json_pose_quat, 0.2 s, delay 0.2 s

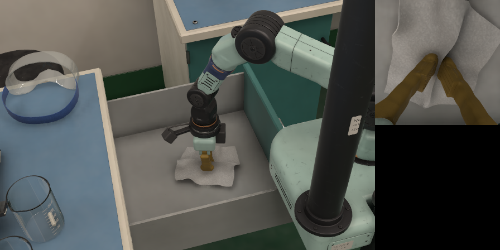R 273 252 16, 0 0 -100, 94 -33 0, 2. Camera -449 408 889, 70 -11 -71, -23 -97 -7
{"arm": {"position": [0.273, 0.252, 0.016], "rotation": [0.002, -0.816, -0.578, -0.001], "gripper": 0.002}}

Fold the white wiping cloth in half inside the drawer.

{"arm": {"position": [0.273, 0.252, 0.024], "gripper": 0.005}}
